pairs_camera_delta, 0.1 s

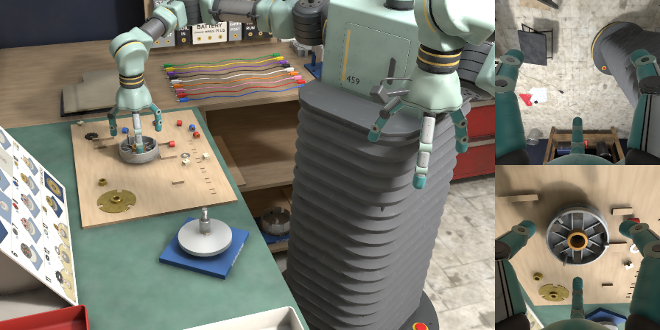R -296 -79 1494, -2 84 54, 96 16 -21, 120, tips 0 -68 147, 59 34 146, -58 34 147. L 277 -20 904, -2 84 54, -73 -38 57, 142, tips 0 82 147, 71 -41 147, -71 -41 147. Base. Camera 1601, 2 -84 -54

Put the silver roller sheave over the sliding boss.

R: position x=+1 y=+18 z=+12 rotation rx=-0.5 ry=+0.0 rz=+0.1 grip=+1 thumb thumb_x=+0 thumb_y=+0 thumb_z=+0 index index_x=+0 index_y=+0 index_z=+0 middle middle_x=+0 middle_y=+0 middle_z=+0 | L: position x=+0 y=+0 z=+0 rotation rx=+0.0 ry=+0.0 rz=+0.1
